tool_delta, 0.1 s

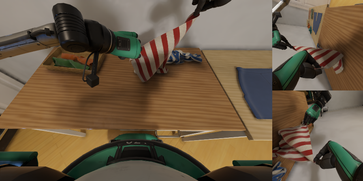R 199 121 377, -2 72 69, -99 -9 7, 0, tips 8 43 124, 18 45 123, 6 44 64, -10 43 56, -22 42 51. L -21 246 313, 0 74 67, -100 0 0, 0, tips 14 -37 126, 17 -51 125, 7 -45 63, -10 -43 56, -22 -41 51. Base. Head 0 52. Camera 1284, 0 86 52, 100 0 0

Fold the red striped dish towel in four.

R502500503501501498500t508508498i501495498m500500500r500500500l500500500 L471514493500500499501t502476491i504519492m500500500r500500500l500500500 B500500500 E500500
